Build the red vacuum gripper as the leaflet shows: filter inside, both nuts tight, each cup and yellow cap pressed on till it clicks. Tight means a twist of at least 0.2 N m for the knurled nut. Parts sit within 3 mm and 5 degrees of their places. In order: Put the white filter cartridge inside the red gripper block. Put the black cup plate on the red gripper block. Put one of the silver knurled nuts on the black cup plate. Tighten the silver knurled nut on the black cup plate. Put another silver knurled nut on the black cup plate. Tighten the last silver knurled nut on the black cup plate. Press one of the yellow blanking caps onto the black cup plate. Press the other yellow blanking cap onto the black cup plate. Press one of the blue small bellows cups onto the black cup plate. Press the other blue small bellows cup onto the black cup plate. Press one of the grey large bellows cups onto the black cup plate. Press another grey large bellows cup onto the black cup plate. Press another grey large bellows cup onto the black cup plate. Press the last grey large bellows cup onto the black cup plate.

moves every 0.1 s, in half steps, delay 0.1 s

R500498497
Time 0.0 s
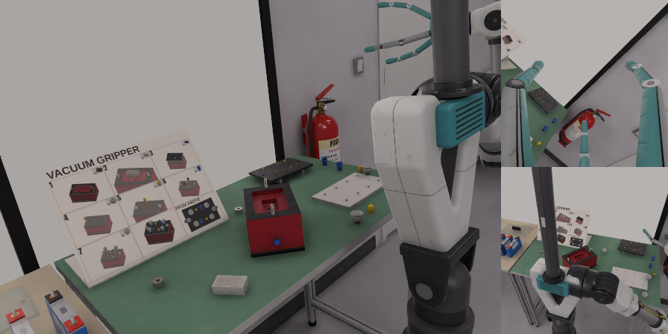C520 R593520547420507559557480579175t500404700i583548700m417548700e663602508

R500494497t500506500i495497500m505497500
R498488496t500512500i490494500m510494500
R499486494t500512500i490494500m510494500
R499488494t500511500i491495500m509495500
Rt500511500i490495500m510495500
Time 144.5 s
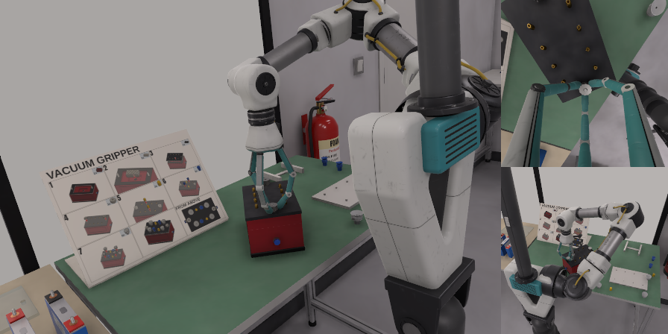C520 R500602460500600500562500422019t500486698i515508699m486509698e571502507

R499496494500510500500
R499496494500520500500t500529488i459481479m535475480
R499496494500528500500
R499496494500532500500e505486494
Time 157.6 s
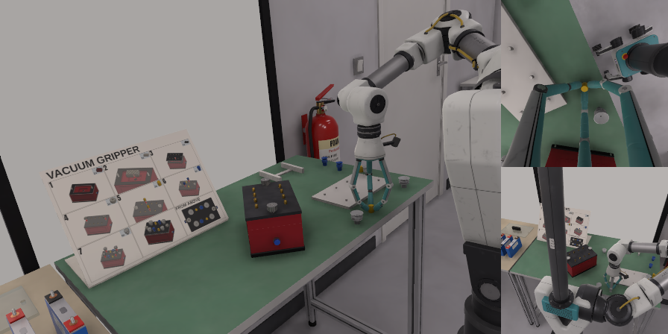C520 R569628497500600500477500403013t500487700i511507701m489507700e640521537

Rt500505497i492495496m508495496
Rt500509496i487492494m513492494
Rt500511496i485492494m515492494
R500488497
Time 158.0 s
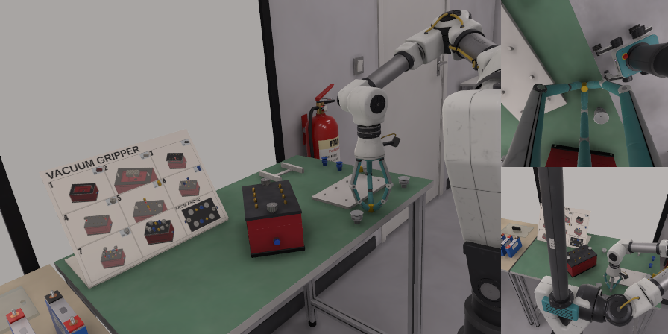C520 R569628497500600500477500403011t500488699i510506700m490506699e640521537

R500474497
R497452495502498504500
R493432492507496511500e533466485
R484420487513492518500e531460481
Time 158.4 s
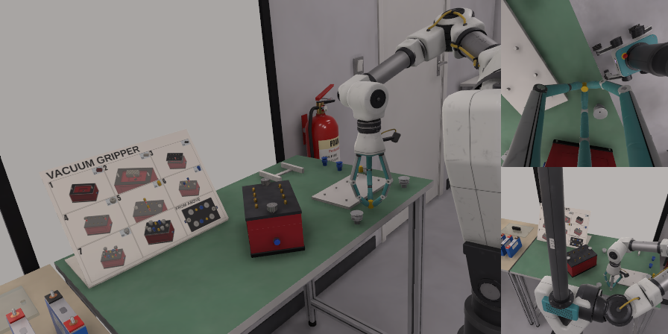C520 R569621497498600501478501403010t500488699i510506700m490506699e643518536

R471418482520488526500e526454480
R453424475522484530500e509456482
R433430472522480530500
R413436468517476524500
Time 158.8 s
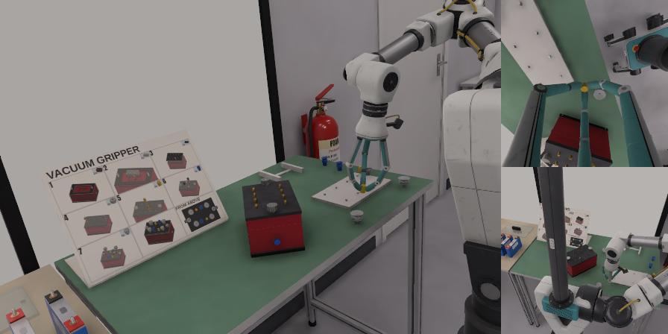C520 R561609495482598512485510402010t500488699i510506700m490506699e644510533

R391444464509472515500
R376452462505470507500e407472484
R370458460503468503500e397480481
R366460459503468503500e395484477
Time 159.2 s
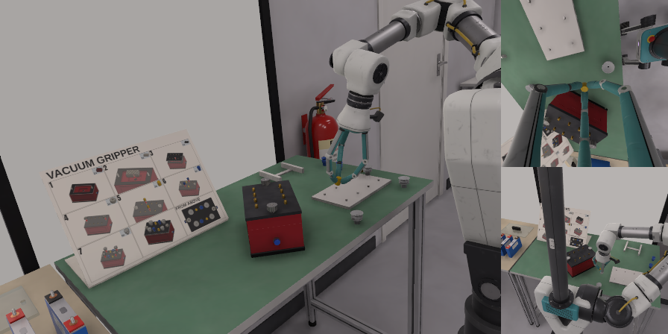C520 R544601491475596513498513401010t500488699i510506700m490506699e633505531

R367462458503468503500
R367462458502468501500
R366462459503468500500
R369464462502470491500
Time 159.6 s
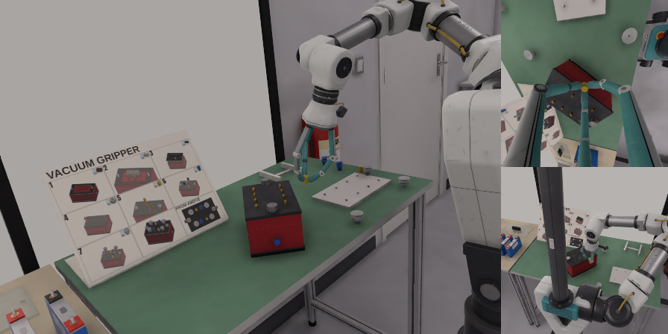C520 R519594484473596510519515403010t500488699i510506700m490506699e610503525

R378468466496474479500
R387476468494478467500
R393484470492482463500
R406498470492486465500
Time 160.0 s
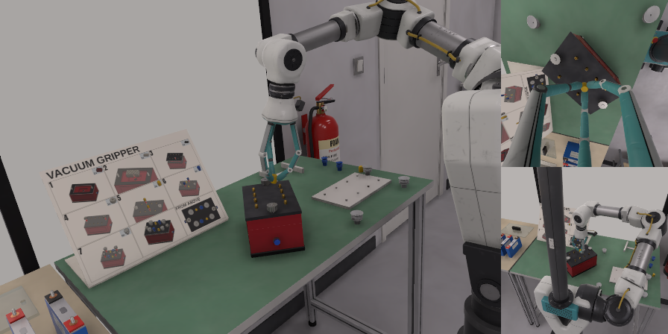C520 R500590479488599504534508406010t500488699i510506700m490506699e587507517

R426516474493490474500
R451530481497494485500
R476534491
R491528495
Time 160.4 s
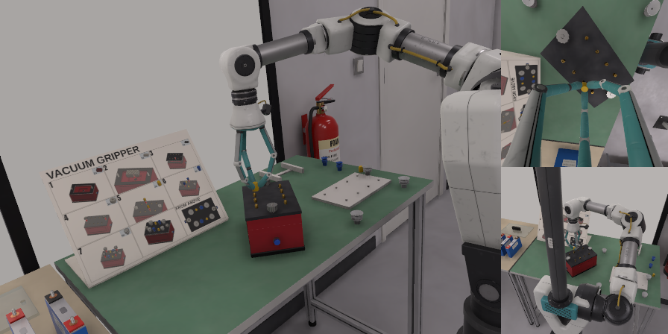C520 R491594476500600500539500408010t500488699i510506700m490506699e573513510

hold
hold
hold
hold
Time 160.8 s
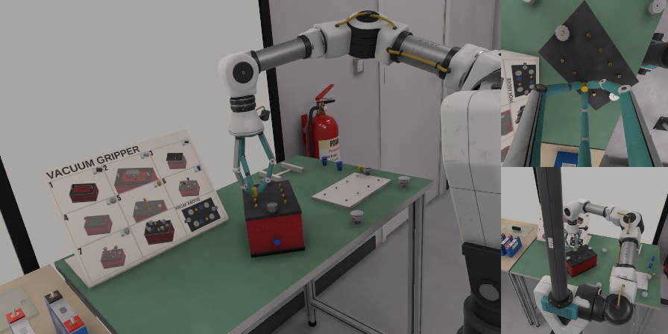C520 R491596476499600500539500408010t500488699i510506700m490506699e573514510

R500502497
R501504496
R501506496
R501508496
R500508497
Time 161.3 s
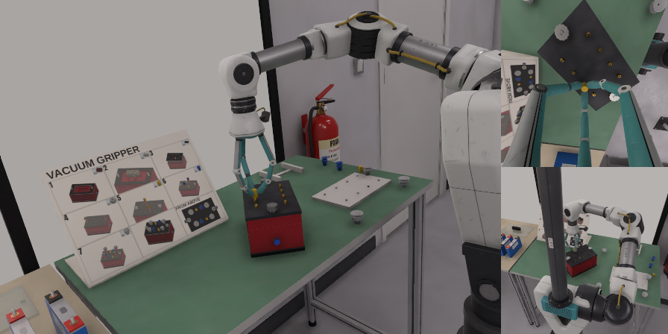C520 R491597476499600500539501408010t500488699i510506700m490506699e573514510

R500510497
R500510497
R500508497t500509498i485492494m514491494
R500506497
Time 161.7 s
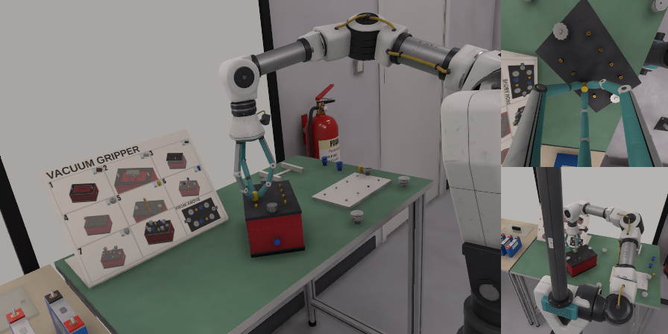C520 R491599476499600500539500408010t500488699i510506700m490506699e573515510

hold
hold
hold
R500502497t500512495i482491492m517490492
R500508497t500520492i473485487m526485487
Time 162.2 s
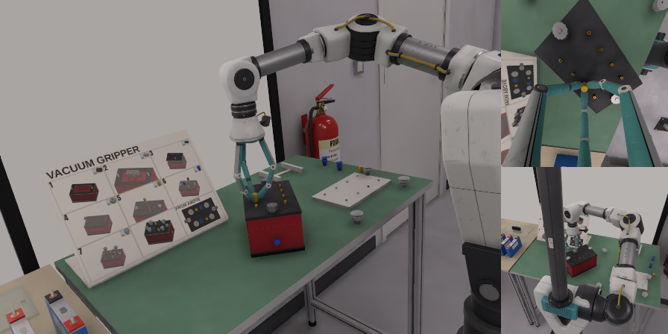C520 R491600476499600500539501408010t500488699i510506699m490505699e573516510

R501512498t500522491i471484485m529484485
R501514498t500521492i471483485m529483485
R500514497
R500514497
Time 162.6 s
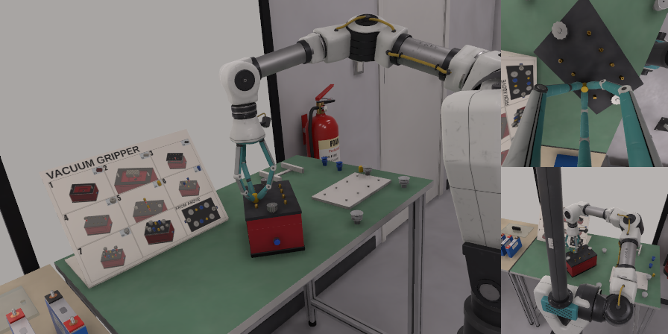C520 R491601476499600500539501408009t500489698i509506699m490506699e573516510

R500508497
R500500497e500496497
R500494497
R500490497
